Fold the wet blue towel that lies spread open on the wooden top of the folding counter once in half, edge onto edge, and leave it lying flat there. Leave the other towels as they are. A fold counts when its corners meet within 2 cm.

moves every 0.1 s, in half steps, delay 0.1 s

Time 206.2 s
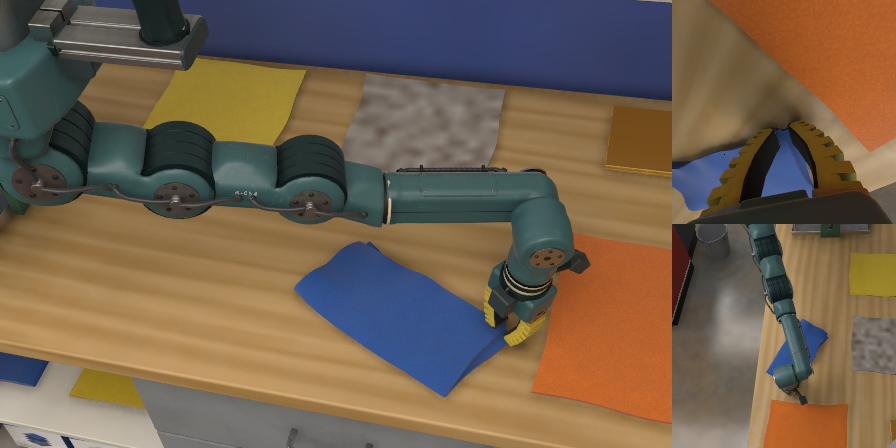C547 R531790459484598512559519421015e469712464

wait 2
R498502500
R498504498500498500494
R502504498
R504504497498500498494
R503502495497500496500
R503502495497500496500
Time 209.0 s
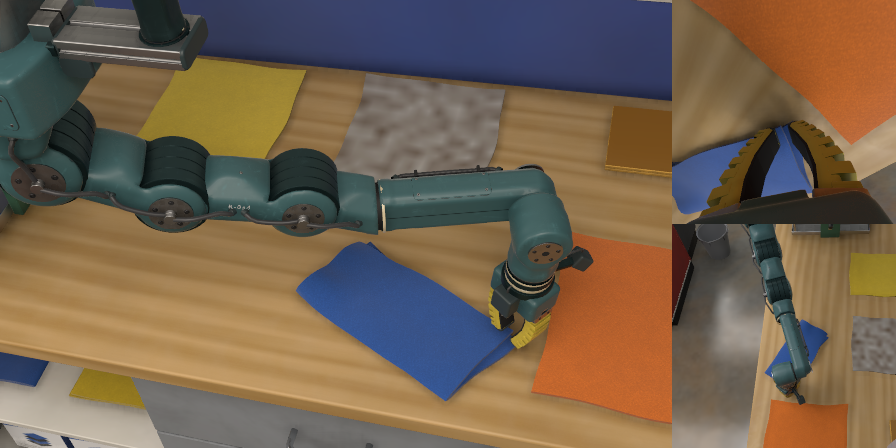C547 R533785456491599506561510421029e464720464

R487474518493496491537
R495490507497498496500
hold
hold
hold
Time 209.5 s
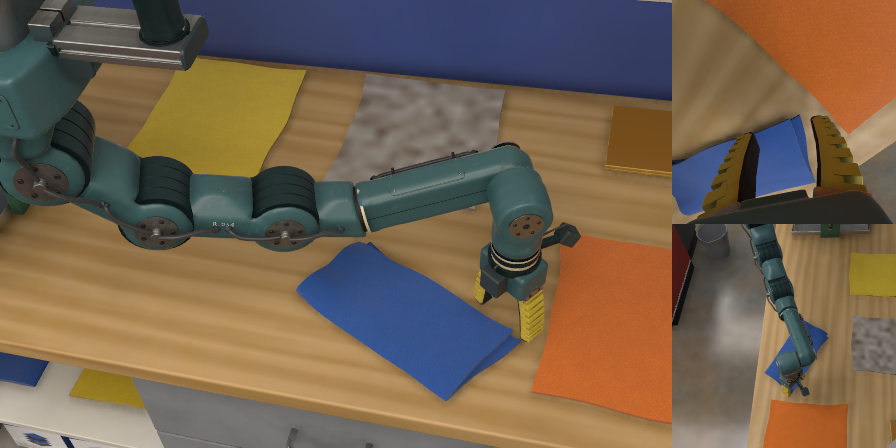C547 R531781458496600503562505422067e459726466

hold
hold
R503512495503506506460
R505524493504514512460
R507526491506516513460
R503524493506514511463
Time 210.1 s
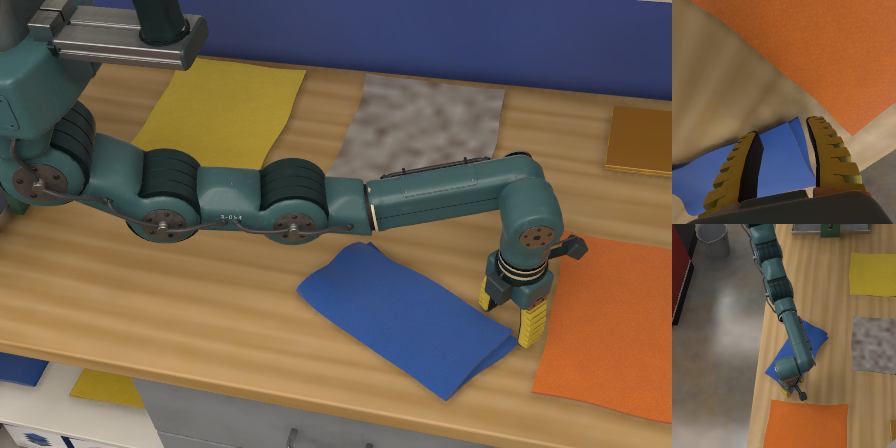C547 R532786457489599507555512418046e464719464

R501512494503510508500
hold
hold
hold
R502502500
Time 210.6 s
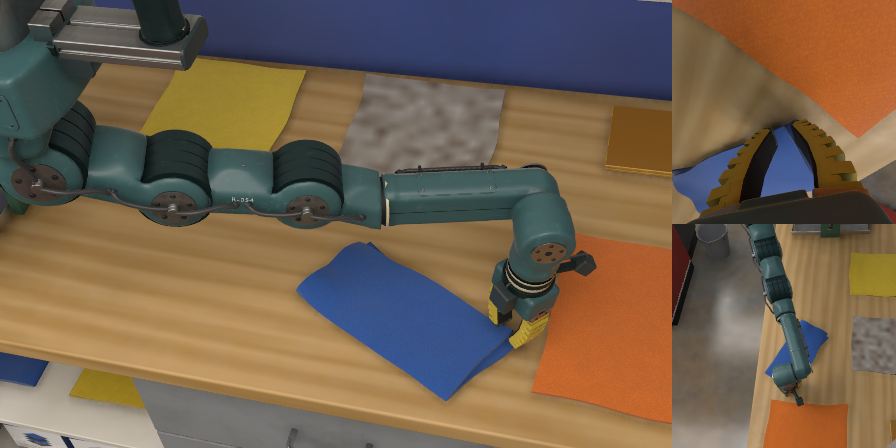C547 R532787456486599509551515415022e468713463

R502506500
R500510500
R500510500
R500512500
R500510500
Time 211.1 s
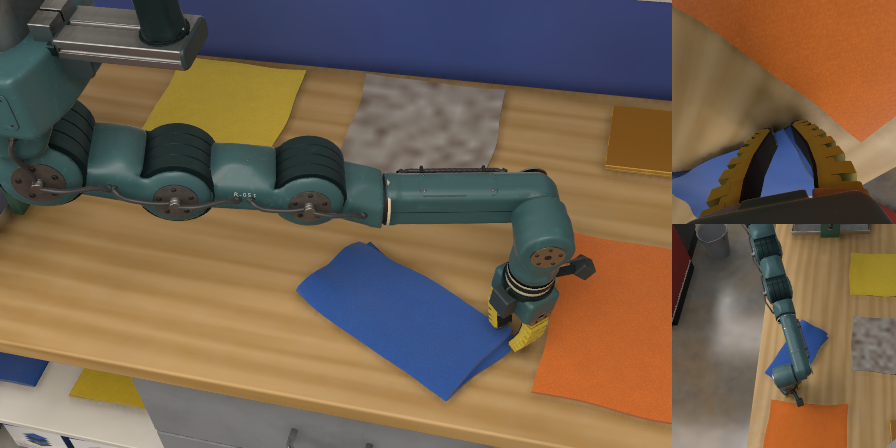C547 R532790456486599509551515415022e469711463

R498510500500500500497e496508501
R498508500e494510501
Re496506501
hold
hold
